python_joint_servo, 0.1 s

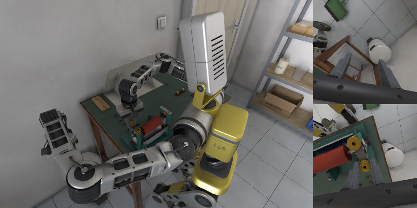R joints 106 -7 -86 87 105 -93 -59, 330 120 181, 0 0 -100, 44 90 0, 22. L joints 111 60 -109 85 -80 90 -55, 481 371 141, 1 0 -100, 98 20 1, 60. Torso joints 338. Base. Camera -56 574 805, 37 -66 -65, -86 -50 2
right.servo_j([1.844, -0.118, -1.507, 1.513, 1.838, -1.618, -1.035])
right.gripper.move(0.022)
left.servo_j([1.934, 1.040, -1.899, 1.486, -1.393, 1.570, -0.954])
left.gripper.move(0.060)
torso.move(0.338)
base.move(0.000, 0.000, 0.000)

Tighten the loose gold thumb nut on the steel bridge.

right.servo_j([1.883, -0.117, -1.547, 1.512, 1.881, -1.578, -0.567])
right.gripper.move(0.000)
left.servo_j([1.933, 1.041, -1.900, 1.486, -1.393, 1.569, -0.954])
